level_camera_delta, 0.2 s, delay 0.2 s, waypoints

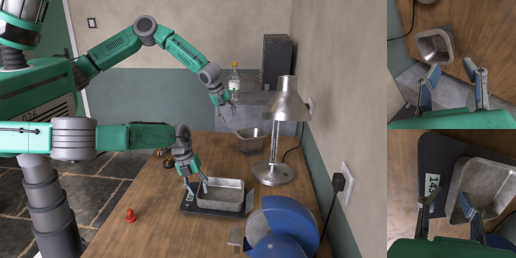R -1 597 799, 31 95 -6, 93 -32 -19, 36. L 139 462 1140, 38 92 9, -89 39 -22, 44. Base. Camera 642, -1 41 91, 100 4 0

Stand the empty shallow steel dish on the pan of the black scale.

R499496500500501501500 L500500500500500500500 B500500500
